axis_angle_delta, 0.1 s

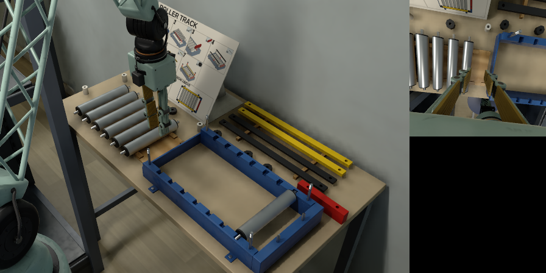R 594 199 108, 0 -2 -100, 0 -100 2, 43. Camera -42 -694 990, 52 55 -65, 73 -68 0

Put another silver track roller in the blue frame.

position: 0.1 3.6 -1.3; rotation: 0.99 0.11 0.07 1.4; gripper: 4.3
